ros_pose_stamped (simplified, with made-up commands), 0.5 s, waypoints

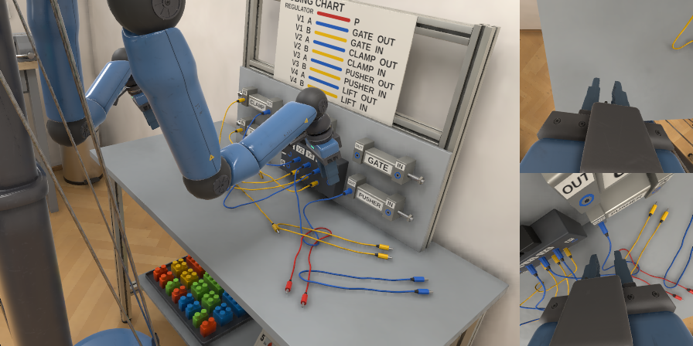R 586 -215 153, 36 -12 -92, -32 -95 0, 30. L 385 380 128, 34 -7 -94, -19 -98 0, 25. Base. Camera -245 -858 702, 59 65 -48, 77 -64 8
right_pose: {position: {x: 0.5855, y: -0.2146, z: 0.1535}, orientation: {x: 0.968, y: -0.159, z: 0.192, w: 0.030}}
right_gripper: {position: 0.0295}
left_pose: {position: {x: 0.3854, y: 0.3800, z: 0.1283}, orientation: {x: 0.980, y: -0.095, z: 0.175, w: 0.017}}
left_gripper: {position: 0.0255}
base: {forward: 0.0000, left: 0.0000, turn_left: 0.000}

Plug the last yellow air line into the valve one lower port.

right_pose: {position: {x: 0.6134, y: -0.3681, z: 0.0878}, orientation: {x: 0.919, y: -0.330, z: 0.203, w: 0.070}}
left_pose: {position: {x: 0.3855, y: 0.3804, z: 0.1280}, orientation: {x: 0.980, y: -0.095, z: 0.175, w: 0.017}}
base: {forward: 0.0001, left: 0.0000, turn_left: 0.000}
